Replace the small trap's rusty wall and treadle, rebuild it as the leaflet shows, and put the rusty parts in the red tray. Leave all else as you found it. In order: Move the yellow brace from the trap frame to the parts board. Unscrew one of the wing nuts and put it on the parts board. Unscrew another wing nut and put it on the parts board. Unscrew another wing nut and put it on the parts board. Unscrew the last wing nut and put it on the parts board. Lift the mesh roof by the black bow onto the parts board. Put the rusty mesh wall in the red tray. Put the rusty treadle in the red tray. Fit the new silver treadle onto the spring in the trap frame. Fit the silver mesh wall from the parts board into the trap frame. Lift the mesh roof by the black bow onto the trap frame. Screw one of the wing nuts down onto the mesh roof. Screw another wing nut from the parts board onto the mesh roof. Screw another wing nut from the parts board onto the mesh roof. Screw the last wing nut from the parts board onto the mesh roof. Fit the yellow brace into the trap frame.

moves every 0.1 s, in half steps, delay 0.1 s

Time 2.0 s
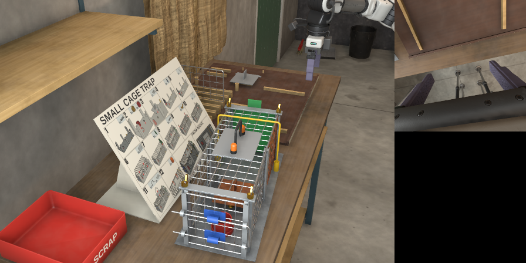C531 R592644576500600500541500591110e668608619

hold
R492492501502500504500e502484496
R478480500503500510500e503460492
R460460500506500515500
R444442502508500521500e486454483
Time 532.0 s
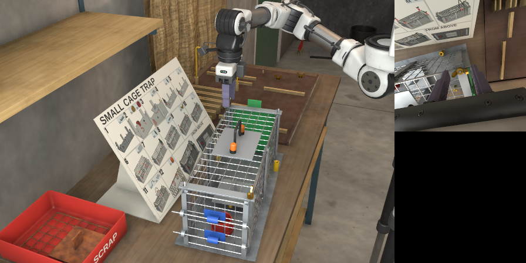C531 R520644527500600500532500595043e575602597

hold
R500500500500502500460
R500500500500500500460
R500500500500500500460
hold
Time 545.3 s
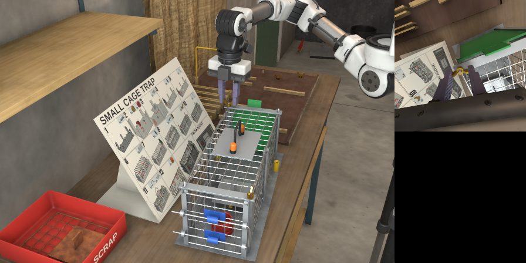C531 R520645527499600500583500445031e578595596

R502500502500574498500e494512503
R502500502500566498500
R502500502500558498500
R502500502500550498500e504494498
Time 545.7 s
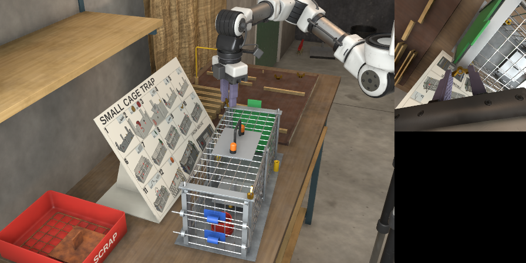C531 R520645527499600500545500411031e577595596

R502500500500542498500e496514500
R502498500500536498500e492522503
R502498502500530498500
R502498502500526498500
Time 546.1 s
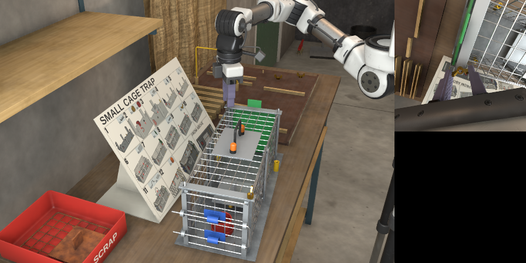C531 R520645527500600500518500402031e577596596

R502498502500522498500
R502500500500518498500
R502500500500514500500
hold
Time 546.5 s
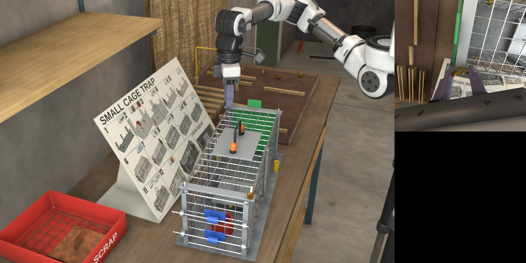C531 R520645527500600500505500400031e577595596

R502500500500506500500
hold
R502500500500506498500
hold
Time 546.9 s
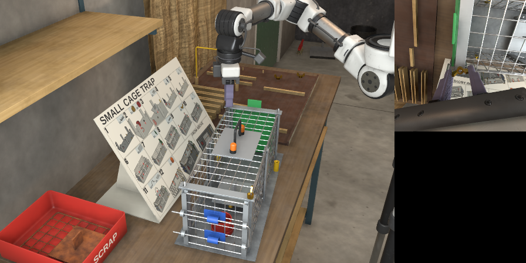C531 R520645527500600500501500400031e578594596

R502500500500506500500
hold
R502500500500506500500
hold
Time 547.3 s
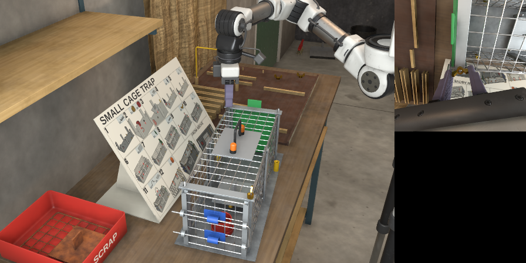C531 R520645527500600500498500400031e578594596

R502500500500504498500
R502500500500506498500
R502500500500506500500
R502500500500506500500
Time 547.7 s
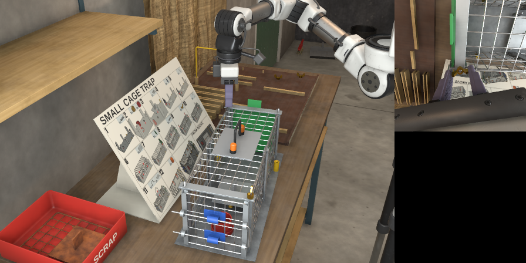C531 R520645527500600500495500400031e578594596

hold
R502500500500506500500
hold
R502500500500506500500
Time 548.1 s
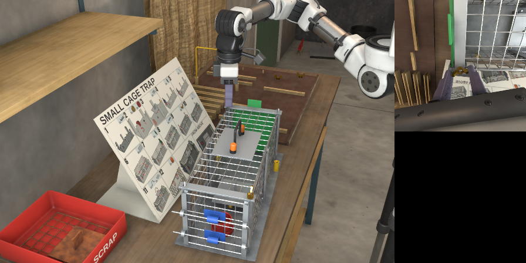C531 R520645527500600500492500400031e578593596

R502500500500510498500
R502500500500514498500
R502500500500514500500e496510504
R502500500500512500500
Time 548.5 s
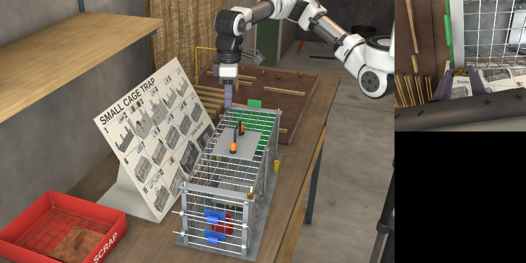C531 R520645527500600500486500401031e578593596

R502500500500510500500e494514505
hold
R502500500500506498500
R502500500500506498500e498508502
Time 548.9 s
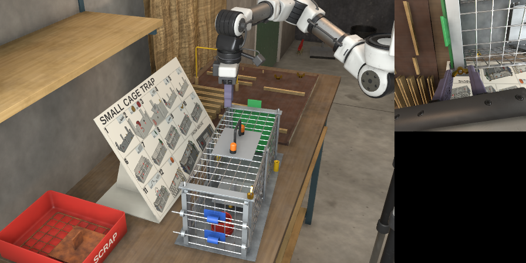C531 R520645527500600500482500402031e577595596

R502500500500506500500
R502498500500506500500
R502498500500506500500
R502498500500508500500
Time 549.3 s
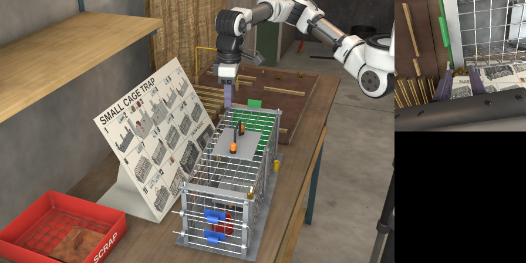C531 R520645527500600500479500402031e577596596

hold
R502498500500506500500
R502498500500506498500
R502498500500508498500
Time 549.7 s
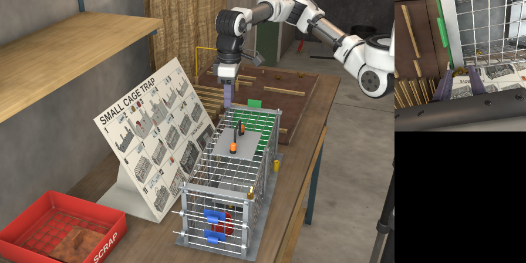C531 R520645527500600500476500403031e577596596

R500498500500512500500
R500498500500514500500
R500498500500514500500
R500498500500514500500
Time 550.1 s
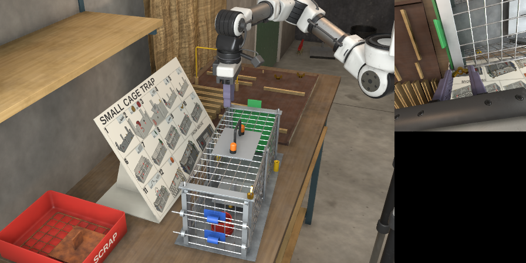C531 R520645527500600500470500405031e577595596

R500498500500516500500
R500498500500514500500
R500498500500512500500
Re500504502
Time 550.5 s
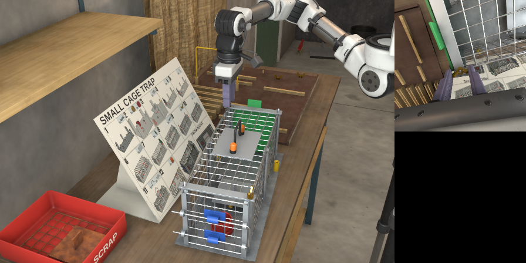C531 R520645527500600500463500407031e578594596

R500498500500506500500
R500498500500506500500
R500498500500508500500
R500500500500508500500
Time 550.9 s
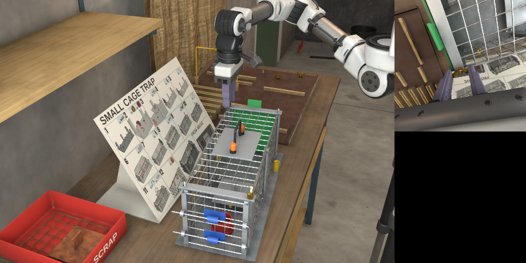C531 R520645527500600500459500409031e577595596

R500500500500510500500
R500500500500512500500
R500500500500514500500
R500500502500514500500
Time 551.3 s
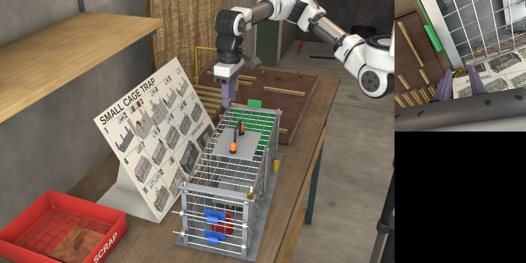C531 R520645527500600500454500411031e578594596

hold
R500500502500506500500
hold
hold
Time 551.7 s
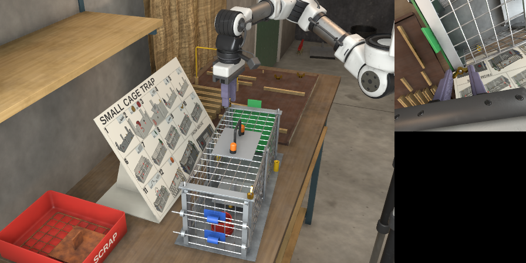C531 R520645527500600500449500414030e578594596

R500500502500500500516
hold
hold
hold
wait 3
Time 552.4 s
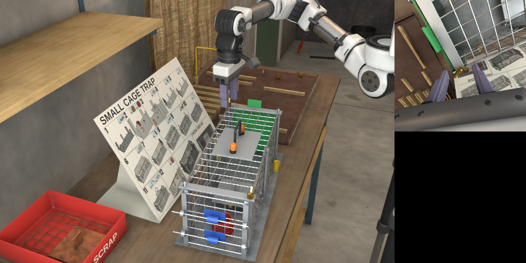C531 R520645528500600500449500414046e578593596

hold
R502478500
R504456502
R510446519500494500500
R518454538500486500500
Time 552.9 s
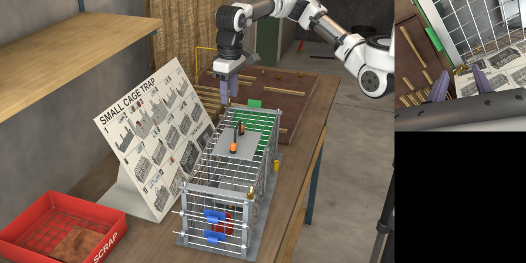C531 R520641528500600500449500414046e579592596

R526470556500476500500
R533488565500468500500
R538500572500464500500
R540506574500462500500
